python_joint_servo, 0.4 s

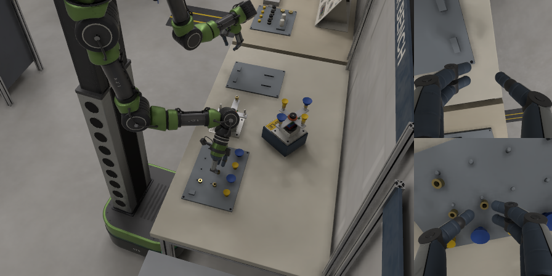R joints -29 3 81 -33 -107 -58, 420 -99 56, 0 0 -100, 11 99 0, 25, tips 0 -22 145, 12 21 146, -12 21 146. L joints 59 8 86 -39 -105 -78, 237 609 121, -1 0 -100, -97 22 1, 36, tips 0 27 145, 12 -26 147, -12 -26 146. Torso joints 841. Base. Camera 709 -1020 1374, -22 61 -76, 94 35 1
right.servo_j([-0.508, 0.056, 1.414, -0.584, -1.868, -1.013])
right.gripper.move(0.025)
right.move_thumb(0.000, -0.022, 0.145)
right.move_index(0.012, 0.021, 0.146)
right.move_middle(-0.012, 0.021, 0.146)
left.servo_j([1.024, 0.139, 1.505, -0.689, -1.832, -1.369])
left.gripper.move(0.036)
left.move_thumb(0.000, 0.027, 0.145)
left.move_index(0.012, -0.026, 0.147)
left.move_middle(-0.012, -0.026, 0.146)
torso.move(0.841)
base.move(0.000, 0.000, 0.000)

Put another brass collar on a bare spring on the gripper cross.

right.servo_j([-0.506, 0.065, 1.358, -0.578, -1.827, -0.988])
right.move_thumb(0.000, -0.021, 0.145)
